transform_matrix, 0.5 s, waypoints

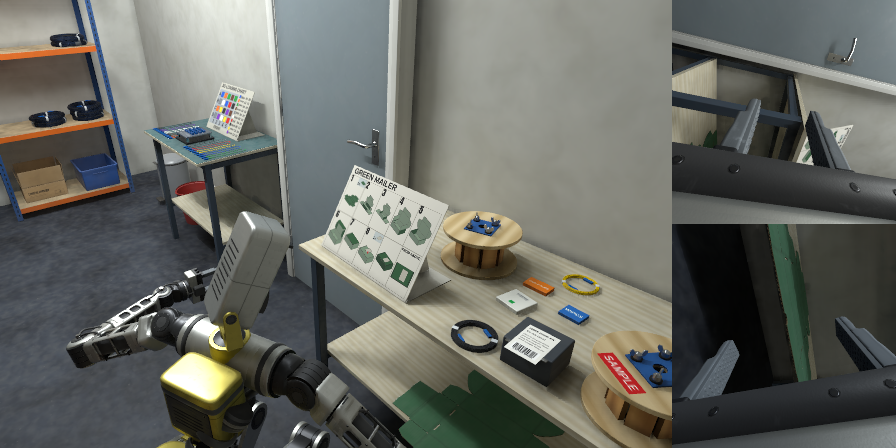R 214 -449 326, 97 -15 -17, 17 -2 99, 105. L 419 394 684, 91 -41 0, 0 0 100, 50. Base. Camera -616 -690 1620, 77 45 -46, 49 -87 -2
right matrix: 0.150 0.169 0.974 0.214 0.989 -0.024 -0.148 -0.449 -0.001 0.985 -0.171 0.326; gripper: 0.105
left matrix: 0.406 0.002 0.914 0.419 0.914 -0.001 -0.406 0.394 0.000 1.000 -0.002 0.684; gripper: 0.050
base: 0.000 0.000 0.000

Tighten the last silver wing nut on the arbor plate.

done
